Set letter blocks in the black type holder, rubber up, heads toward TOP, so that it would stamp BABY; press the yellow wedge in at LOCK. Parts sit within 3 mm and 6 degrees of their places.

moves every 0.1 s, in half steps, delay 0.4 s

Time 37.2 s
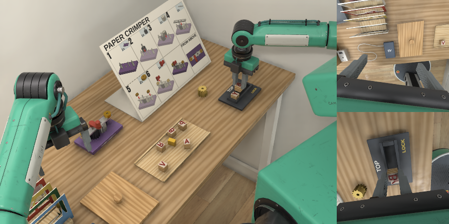C544 R544741527500600500579500439023e634677500 L425683400500600500582500557110e422652310

R504500499
hold
R501502498
R501504496500502500500
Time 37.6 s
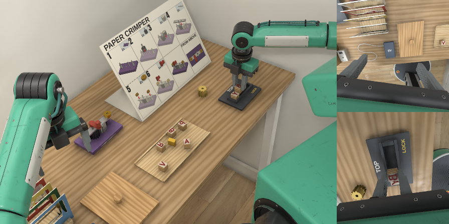C544 R544742526500600500579500439023e634678500 L425683400500600500582500557110e422653310

R501508496
R501508498
R501508498
R501508498
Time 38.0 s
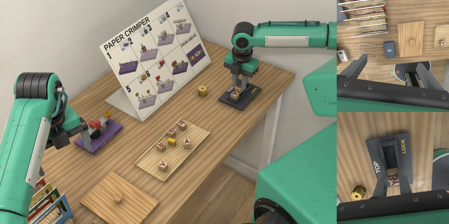C544 R544743526500600500579500438023e634678500 L425683400500600500582500557110e422653310

R501508496
R501508496
R501506496
R501506496
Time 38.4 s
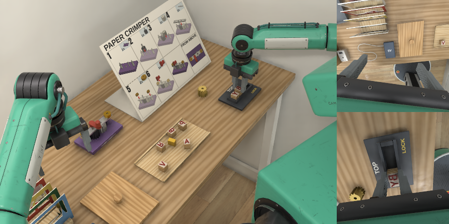C544 R544745526500600500579500438023e633679500 L425683400500600500582500557110e422653310

R501506498
R501504498
hold
R502504499
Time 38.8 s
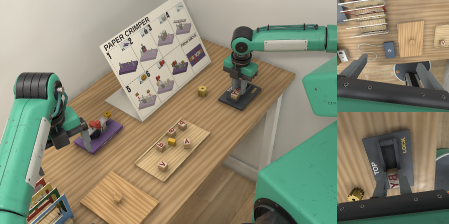C544 R544747525500600500579500438023e633680500 L425683400500600500582500557110e422653310

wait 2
R501504498500500500514
R501502498500500500513
R501500498
R502494499
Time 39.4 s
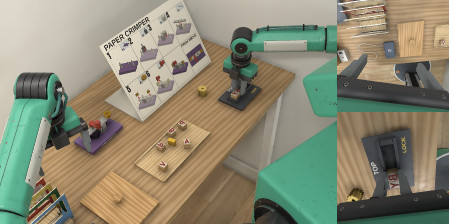C544 R544747525500600500579500438023e633680500 L425683400500600500582500557110e422653310

hold
R502496499
hold
hold
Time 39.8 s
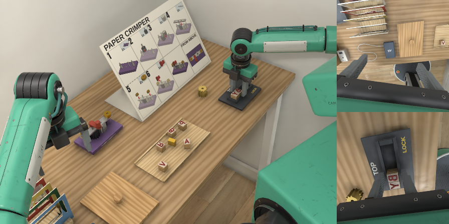C544 R544747525500600500579500438036e633680500 L425683400500600500582500557110e422653310

R501494498
R503488497
R504478499
R502470499
R502462499500498500500
R501456498500496500500
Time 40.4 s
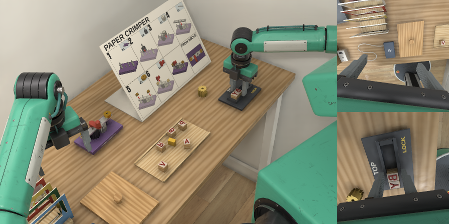C544 R544746525500600500579500438036e633679500 L425683400500600500582500557110e422653310

R497452497500490500500
R494452491500484500500e488476503
R487464481500476500500
R483476474500470500500
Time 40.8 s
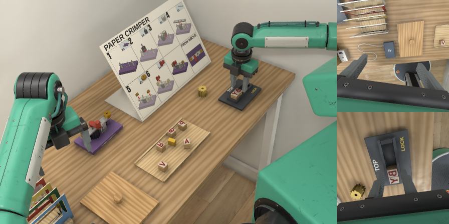C544 R544740525500600500579500439036e634677500 L425683400500600500582500557110e422653310

R477484469500464500500
R474488465500462500500
R474490464500464500500
R474492465500464500500
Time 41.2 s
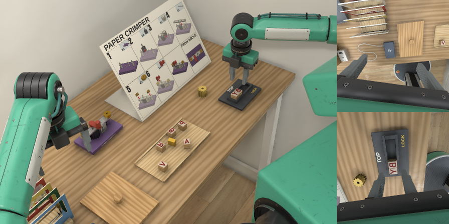C544 R542732523500600500587500450036e632673500 L425683400500600500582500557110e422652310

R474492465500464500500
R474494465500464500500e471494501
R476494465500464500500
R477494467500462500500
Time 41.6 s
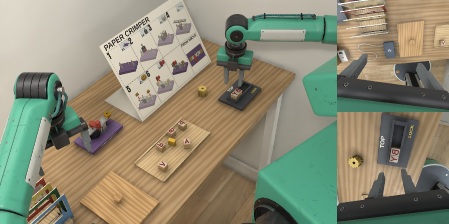C544 R536730516500600500597500475036e628673501 L425683400500600500582500557110e422653310

R475494467500464500500
R475496467500464500500
R472496466500464500500
R475496467500464500500
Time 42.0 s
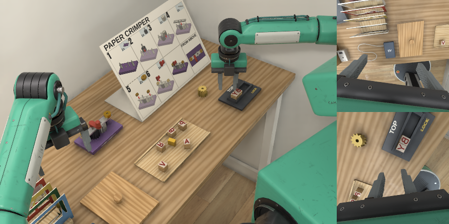C544 R530729509500600500600500502036e623672501 L425683400500600500582500557110e422652310

R475498467500464500500
R477498467500464500500e468494498
R474500465498462501500
R474498465499462502500
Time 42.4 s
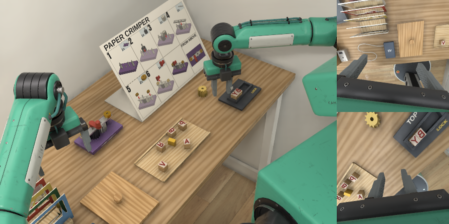C544 R524728502500600500596499528036e617672501 L425683400500600500582500557110e422652310

R477502467500464500500
R479502466500464500500
R477502467500464500500
R474500465501464502500
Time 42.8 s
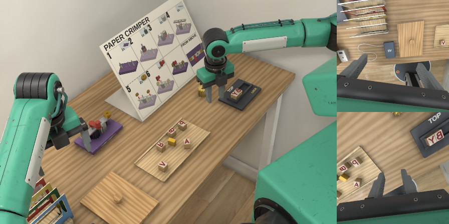C544 R519728495500600500585500553036e611671500 L425683400500600500582500557110e422652310

R474502465500464500500
R476502465500464500500
R477504467500464500500
R475504467501462502500e467500492
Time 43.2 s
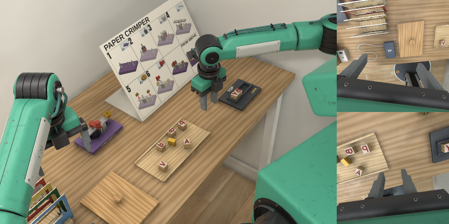C544 R513729488500600500568500574036e605672499 L425683400500600500582500557110e422652310

R475508467500462500500e464502491
R477508467500464500500e469502492
R479512466500466500500
R479512468500466500500
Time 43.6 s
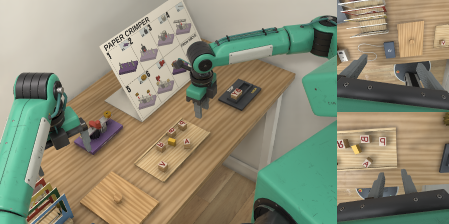C544 R507730481500600500546500589036e598673498 L425683400500600500582500557110e422652310

R480516470500468500500
R481522474501470502500
R484526477499472502500
R489528480498476501500
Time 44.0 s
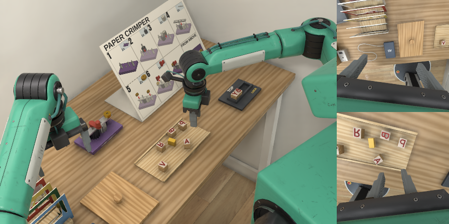C544 R502732474500600500521500598036e591673496 L425683400500600500582500557110e422653310

R492530486500482500500
R496528493500488500500
R499520498500494500500
R502512499
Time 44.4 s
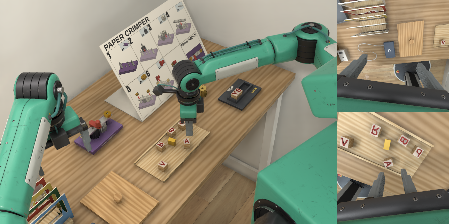C544 R497737469500600500499500600036e587677494 L425683400500600500582500557110e422653310

hold
hold
hold
R502502499501498502500
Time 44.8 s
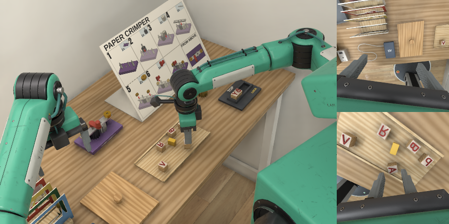C544 R496742468500600500491500600036e585679494 L425683400500600500582500557110e422653310

R500508500
R502512499
R501512498500498500497
R501512498
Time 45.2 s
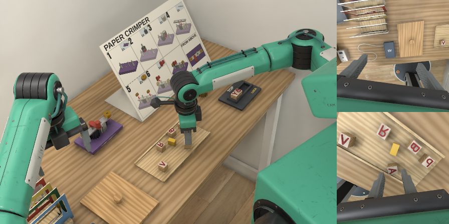C544 R496743468500600500491500600036e586680494 L425683400500600500582500557110e422653310

R501514498e495502497
R502512499
R504510499
hold
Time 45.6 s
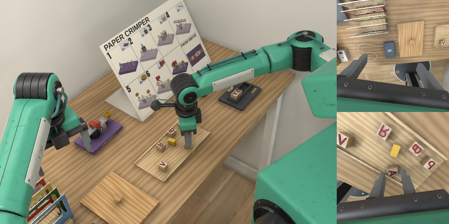C544 R496746467500600500490500599033e585681493 L425683400500600500582500557110e422653310

hold
hold
R502498499500500500496
hold
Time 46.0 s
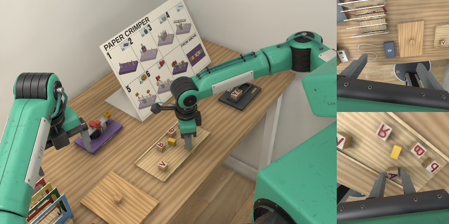C544 R496749467500600500490500599033e585682493 L425683400500600500582500557110e422653310

R502498499500500500496
hold
R502498499500500500496
hold
R502498499500500500496
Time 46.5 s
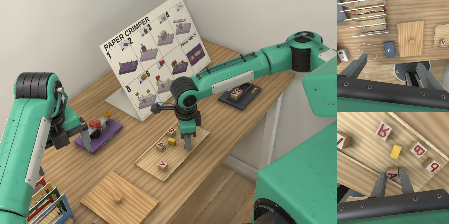C544 R496748467500600500490500599025e585682493 L425683400500600500582500557110e422653310

hold
hold
hold
R504494499
R504490499
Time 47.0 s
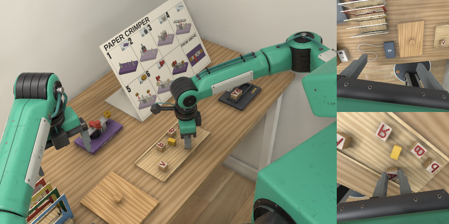C544 R496748467500600500490500599023e585682493 L425683400500600500582500557110e422653310

R502482499
R502476499
R502466499
R502458499500498500500
R500452500501496502500
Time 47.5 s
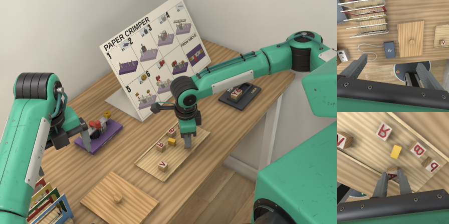C544 R496747467500600500490500599023e585681493 L425683400500600500582500557110e422653310

R502450501500494500500
R511454511500490500500
R521460525500486500500
R532472535500484500500e532484512
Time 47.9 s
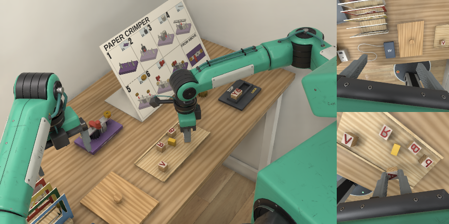C544 R496739467500600500488500599023e585677494 L425683400500600500582500557110e422653310

R538480542500484500500e537484513
R541486545500484500500
R539490545500486500500
R539490544500486500500
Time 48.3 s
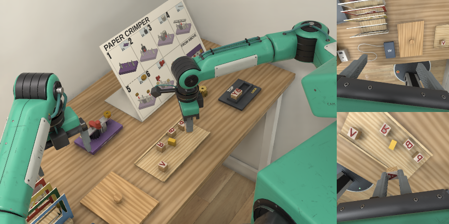C544 R499731472500600500479500598023e590673495 L425683400500600500582500557110e422652310

R540492543500486500500
R543494544500486500500
R543494546500486500500
R542496547500486500500
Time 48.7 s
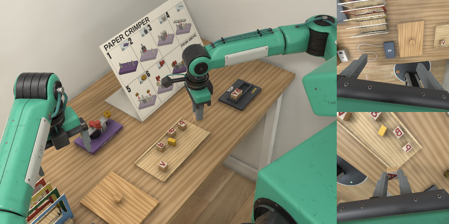C544 R507729481500600500469500595023e599671498 L425683400500600500582500557110e422652310

R542496547500486500500e541494506
R542498547502486499500e538494504
R542498547502486499500e534494503
R541498545500486500500
